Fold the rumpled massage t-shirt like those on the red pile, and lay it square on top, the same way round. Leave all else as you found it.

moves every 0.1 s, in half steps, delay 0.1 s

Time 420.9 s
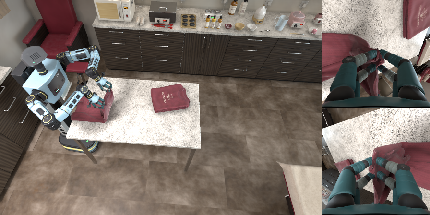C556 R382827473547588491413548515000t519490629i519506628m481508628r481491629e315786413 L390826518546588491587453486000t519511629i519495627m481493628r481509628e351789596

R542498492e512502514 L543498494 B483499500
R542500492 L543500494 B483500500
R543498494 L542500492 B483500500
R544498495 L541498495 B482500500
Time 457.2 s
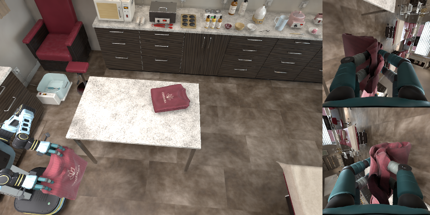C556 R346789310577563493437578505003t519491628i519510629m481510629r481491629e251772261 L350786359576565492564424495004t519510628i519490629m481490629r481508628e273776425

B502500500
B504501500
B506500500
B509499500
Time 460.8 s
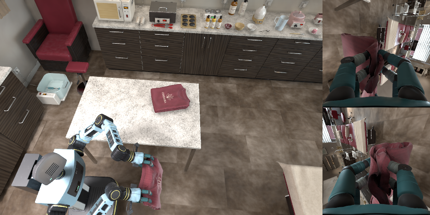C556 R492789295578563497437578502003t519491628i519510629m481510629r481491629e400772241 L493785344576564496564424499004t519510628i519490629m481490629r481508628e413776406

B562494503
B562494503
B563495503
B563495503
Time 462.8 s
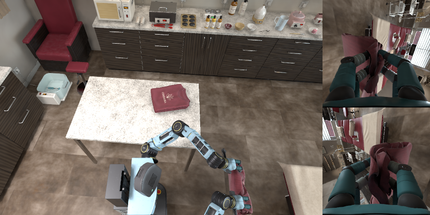C556 R620789287578563500437578500003t519491628i519510629m481510629r481491629e530772229 L620786336576565499565424501004t519510628i519490629m481490629r481508628e537776395

B547496503
B545496502
B543496502
B541496502
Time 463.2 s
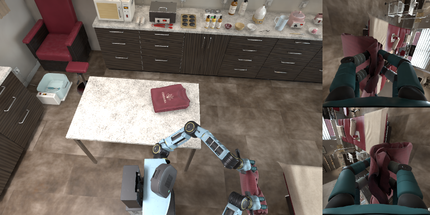C556 R638789287578563500437578499003t519491628i519510629m481510629r481491629e546772228 L637786336576565500565424502004t519510628i519490629m481490629r481508628e552776394

B539496502
B537496501
B535497501
B532497502
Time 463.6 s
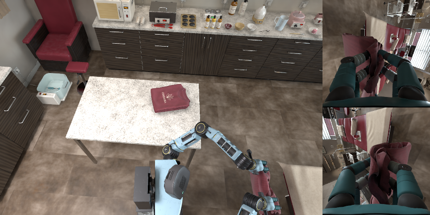C556 R657789286578563501437578499003t519491628i519510629m481510629r481491629e567772227 L655785335576565500564424502004t519510628i519490629m481490629r481508628e572776392

B530497502
B528497501
B526498501
B524498501
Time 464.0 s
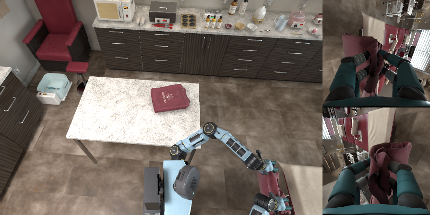C556 R668789286578563501437578499003t519491628i519510629m481510629r481491629e577772226 L666785334576565500564424502004t519510628i519490629m481490629r481508628e581776392

B522498501
B519498501
B516499501
B514499501
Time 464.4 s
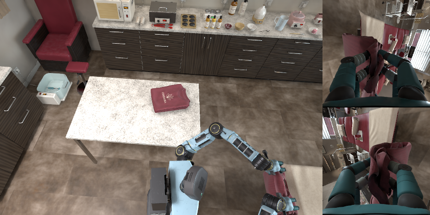C556 R678789286578563502437578498003t519491628i519510629m481510629r481491629e589772226 L676786334576565501565424502004t519510628i519490629m481490629r481508628e592776391

B512499501
B509499500
B506499500
B504499500
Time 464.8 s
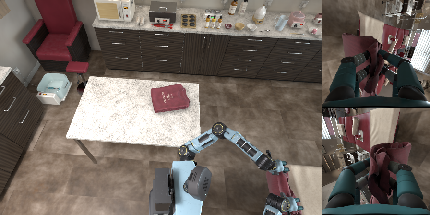C556 R682789286578563502437578498003t519491628i519510629m481510629r481491629e593772225 L680786334576565501565424503004t519510628i519490629m481490629r481508628e596776391

hold
hold
hold
hold
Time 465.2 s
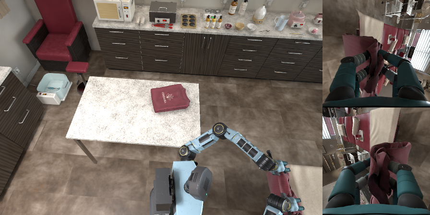C556 R682789285578563502437578498003t519491628i519510629m481510629r481491629e593772225 L680785334576564501564424503004t519510628i519490629m481490629r481508628e597776391

hold
hold
B502499502
B506499506
B510498510
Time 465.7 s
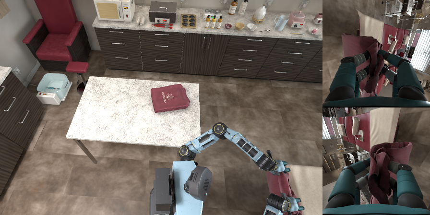C556 R682789286578563502437578498003t519491628i519510629m481510629r481491629e594772225 L680785334576564501564424503004t519510628i519490629m481490629r481508628e597776391

B513497514
B517496517
B520496521
B524495525
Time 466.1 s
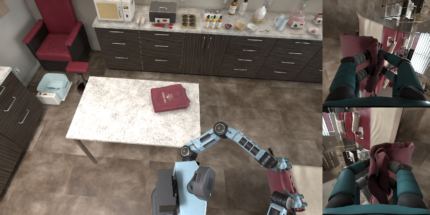C556 R690789292578563505437578495003t519491628i519510629m481510629r481491629e606772228 L686785340576564505564424506004t519510628i519490629m481490629r481508628e600776393

B527494528
B530494531
B533494534
B537493538
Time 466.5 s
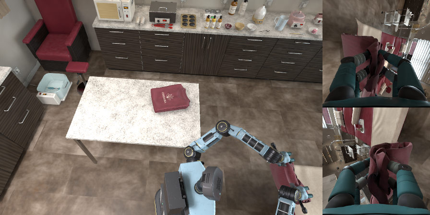C556 R703789304577563512438578490003t519491628i519510629m481510629r481491629e626772233 L695785352576564511563424511004t519510628i519490629m481490629r481508628e605776397

B540492541
B542492544
B544492546
B547491549
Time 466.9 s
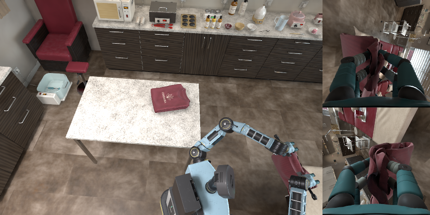C556 R718789320575563520439578483003t519491628i519510629m481510629r481491629e647772241 L705785367574564519562424518004t519510628i519490629m481490629r481508628e610776402

B550491551
B552491554
B554490556
B555490557
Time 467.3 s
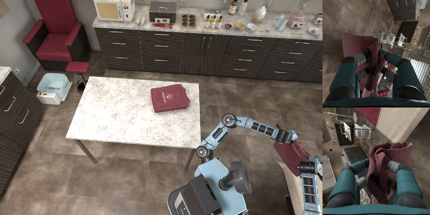C556 R736789346571563532443578474003t519491628i519510629m481510629r481492628e677772257 L715785390570564531558424527003t518510628i519490629m481490629r481508628e616776411

B557490559
B558490560
B560490562
B561490562
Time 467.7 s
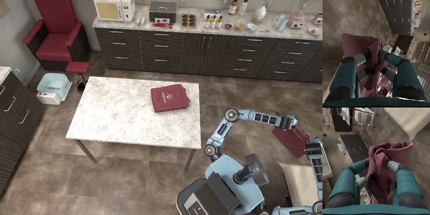C556 R752789384563563545449578463003t519491628i519510629m481510629r481492628e717772288 L723785423563564544552424538003t518510628i519490629m481490629r481508628e623776424

B561489563
B561489564
B562489565
B562489564
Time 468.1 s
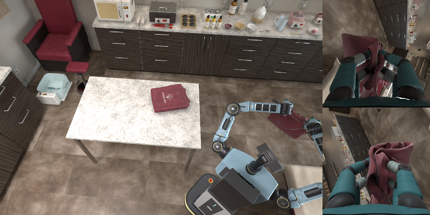C556 R761789417555563555456578455003t519491628i519510629m481510629r481492628e738772312 L726786451554565554545424547003t518509628i519490629m481490629r481508628e625776434

B562490564
B562490564
B561489563
B560489562
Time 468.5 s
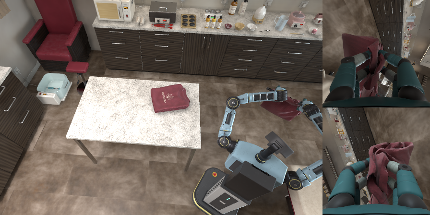C556 R763789457543563565465578447003t519491628i519510629m481510629r481492628e761772350 L722785483543564563535424554003t518509628i519490629m481490629r481508628e627776447

B559490561
B558490560
B557490559
B555490557
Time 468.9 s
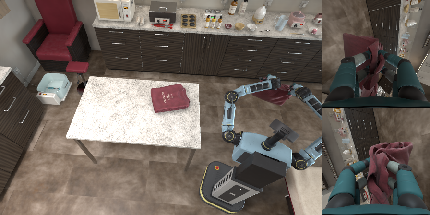C556 R758789494530563572476578442003t519491628i519510629m481510629r481492628e776772389 L712785513531564570524424560003t518509628i519490629m481490629r481508628e626776460

B553491555
Lm500527484 B551491553
Rm500472483 B549491550
B547491548
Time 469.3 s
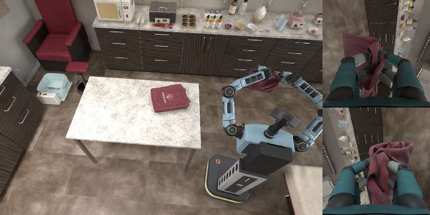C556 R745789531517563576487578438003t519491628i519510629m481510629r481492628e783772434 L697785541517565574513424563003t518509628i519490629m481490629r481508628e622776474

B544492546
B541492543
B538492540
B536493537
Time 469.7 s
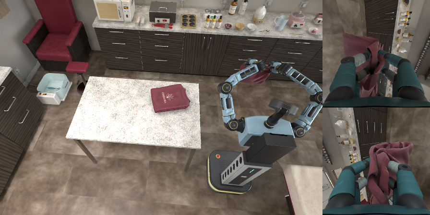C556 R732789555506563577495578437003t519491628i519510629m481510629r481492628e783772464 L684786559507565576504424564003t518509628i519490629m481490629r481508628e618776482

B533494534
B529494530
B526494527
B523495524
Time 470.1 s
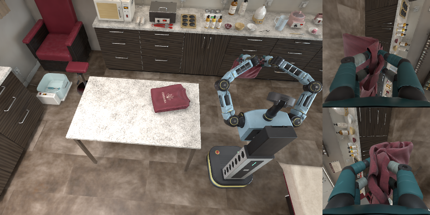C556 R722789571499563578501578437003t519491628i519510629m481510630r481492628e781772481 L673786570500565576498424565003t518509628i519490629m481490629r481508628e615776486

B519496520
B515497516
B512498512
B509498509
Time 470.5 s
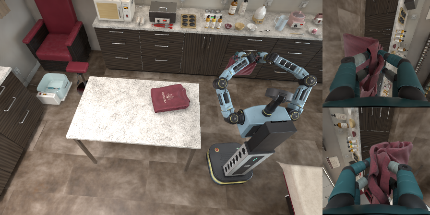C556 R714789581494563577505578437003t519491628i519510629m481510630r481492628e779772495 L666786576495565576494424564003t518509628i519490629m481490629r481508628e613776489

B505499505
B502499503
B502497505
B504494511
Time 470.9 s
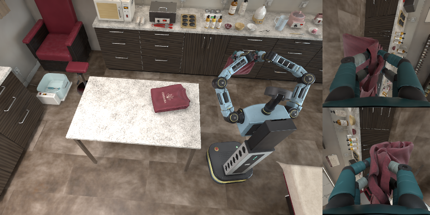C556 R711789583493563577506578437003t519491628i519510629m481510630r481492628e778772499 L663785578494564576493424564003t518509628i519490629m481490629r481508628e612776490

B507491517
B510488524
B513485531
B515482538
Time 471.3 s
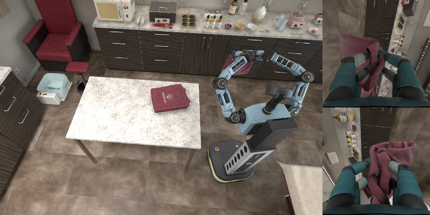C556 R707789587489563577509578438003t519491628i519510629m481510630r481492628e777772506 L659785579490564576490424564003t518509628i519490629m481490629r481508628e613776490

B518479543
B520476549
B522474554
B525471559
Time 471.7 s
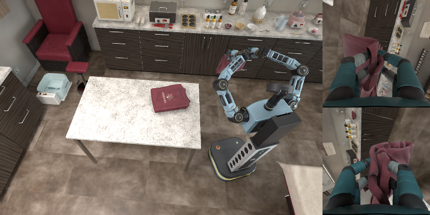C556 R693789596478563575518578440003t519491628i519510629m481510630r481492628e774772530 L646785582479564574481424561003t518509628i519490629m481490629r481508628e614776486

B527469564
B529467569
B531466572
B533464575
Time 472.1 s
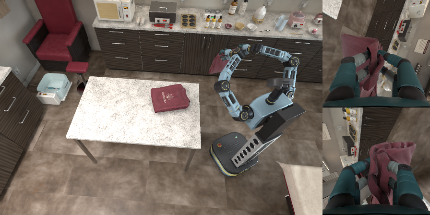C556 R675789605466563570528578444003t519491628i519510629m481510630r481492628e767772550 L632785583467564569471424557003t518509628i519490629m481490629r481508628e616776483

B534463578
B535462581
B535461583
B536460584
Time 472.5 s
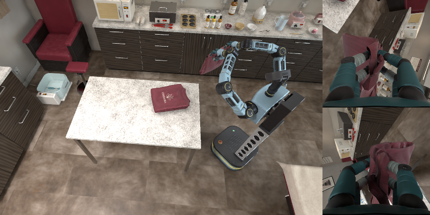C556 R649789612450563560540578452003t519492628i519510629m481510630r481493628e751772580 L612785580452564559458424549003t518509628i519490629m481490629r481508628e619776479

Li500527484 B537460585
B537460586
B537460586
B537460585
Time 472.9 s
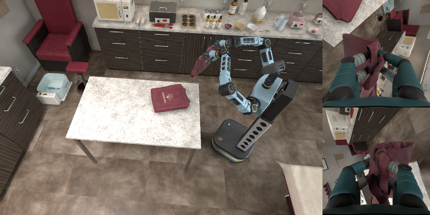C556 R615789611435563543553578465003t519492628i519510629m481510630r481493628e718772612 L589785570437564543446424535003t518509628i519490629m481489629r481507628e625776475

B536460583
B535461581
B534463579
B533464577
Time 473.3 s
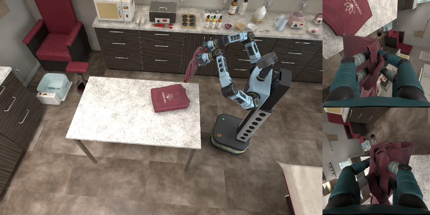C556 R587789603427563526559578479003t519492628i519510629m481510630r481493628e687772629 L572785557428564526439424520003t518509628i519490629m481489629r481507628e631776473

B531465573
B529467569
B528469565
B526471561
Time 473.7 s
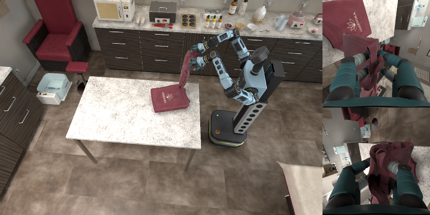C556 R565789590423563509563578493003t519492628i519510629m481510630r481493628e658772637 L560785541424565510436424507003t518509628i519490629m481489629r481507628e635776473

B523473556
B521475551
B519478545
B516481539
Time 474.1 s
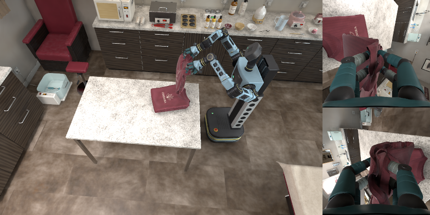C556 R551789577422563497563578503003t519492628i519510629m481510630r481493628e636772639 L553785529424564497436424496003t518509628i519490630m481489630r481507628e639776473

B513484533
B511487527
B508490520
B505493514
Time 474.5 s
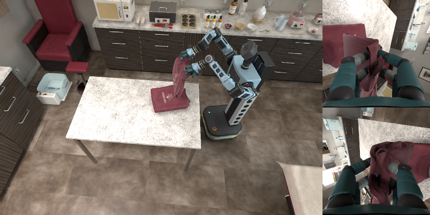C556 R543789569423563489562578509003t519492628i519511629m481510630r481493628e624772639 L551785521424564490436424490003t518508628i519490630m481489630r481507628e641776474

B503496507
hold
hold
hold
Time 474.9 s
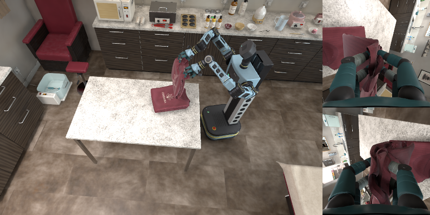C556 R542789567423563488562578510003t519492628i519511629m481510630r481493628e622772639 L550785519424564489436424489003t518508628i519490630m481489630r481507628e641776474

hold
hold
hold
B506498502
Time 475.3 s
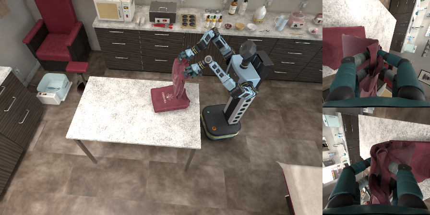C556 R542789567423563488562578510003t519492628i519511629m481510630r481493628e622772639 L550785519424564489436424489003t518508628i519490630m481489630r481507628e641776474

B517493506
B530489510
B538486512
B540485512
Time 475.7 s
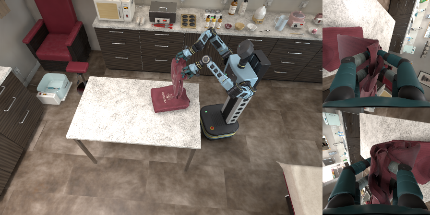C556 R534789566423563486562578511003t519492628i519511629m481510630r481493628e613772639 L543785518424564487437423487003t518508628i519490630m481489630r481507628e635776475

B536486511
B526491508
B512496504
hold
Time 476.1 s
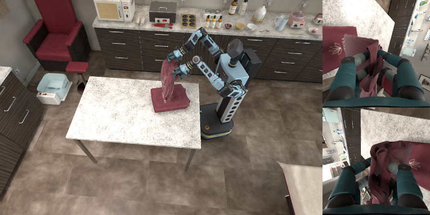C556 R517790564424563484562577513003t519492628i519511629m481510630r481493628e596772639 L528786517425565485437424486003t518508628i519490630m481489630r481507628e623776476

hold
hold
hold
hold
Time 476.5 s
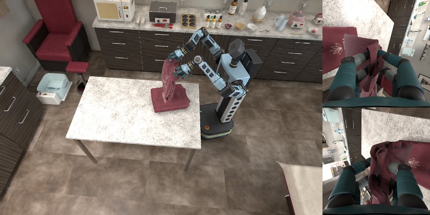C556 R519789564424563484561578513003t519492628i519511629m481510630r481493628e595772639 L530785516425564485437424486003t518508628i519490630m481489630r481507628e622776476

hold
hold
hold
hold
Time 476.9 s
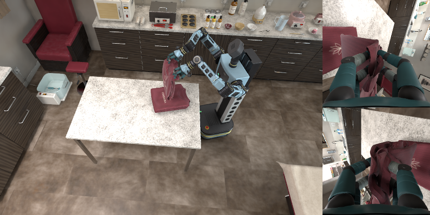C556 R519789564424563484561578513003t519492628i519511629m481510630r481493628e595772639 L529785516425564485437424486003t518508628i519490630m481489630r481507628e622776476

R500500500 L500500500
hold
hold
R496502498 L495502496
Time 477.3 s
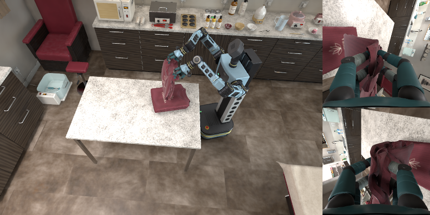C556 R518789564424563484562578513003t519492628i519511629m481510630r481493628e595772639 L529786516425565485437424486003t518508628i519490630m481489630r481507628e622776476

R487506494501500502500 L486508492499500503500
R476512491499500503500 L477514488
R470514488500500504500 L471518487499500503500
R465516488 L469518486500500504500
